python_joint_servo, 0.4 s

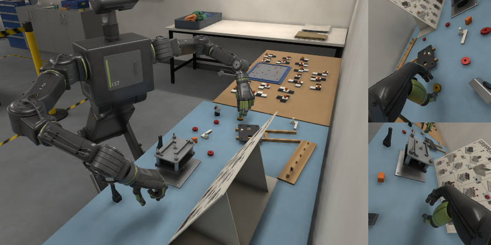R joints 85 39 -96 65 125 -62 -69, 560 -182 57, 0 0 -100, 10 100 0, 31, tips 15 24 125, 24 70 125, 6 69 125, -10 40 66, -21 39 59. L joints 112 110 -123 108 102 -50 -40, 331 475 45, 0 0 -100, -86 51 0, 37, tips 15 -21 125, 24 -73 125, 6 -73 126, -10 -40 66, -21 -39 60. Torso joints 376. Base. Camera 1116 -468 673, -69 52 -50, 61 79 -2
right.servo_j([1.475, 0.675, -1.682, 1.142, 2.189, -1.087, -1.211])
right.gripper.move(0.031)
right.move_thumb(0.015, 0.024, 0.125)
right.move_index(0.024, 0.070, 0.125)
right.move_middle(0.006, 0.069, 0.125)
right.move_ring(-0.010, 0.040, 0.066)
right.move_little(-0.021, 0.039, 0.059)
left.servo_j([1.959, 1.920, -2.140, 1.878, 1.787, -0.879, -0.705])
left.gripper.move(0.037)
left.move_thumb(0.015, -0.021, 0.125)
left.move_index(0.024, -0.073, 0.125)
left.move_middle(0.006, -0.073, 0.126)
left.move_ring(-0.010, -0.040, 0.066)
left.move_little(-0.021, -0.039, 0.060)
torso.move(0.376)
base.move(0.000, 0.000, 0.000)

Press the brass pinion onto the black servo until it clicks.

left.servo_j([1.970, 1.899, -2.252, 1.847, 1.797, -0.786, -0.750])
left.gripper.move(0.036)
left.move_index(0.024, -0.072, 0.125)
left.move_little(-0.021, -0.039, 0.059)
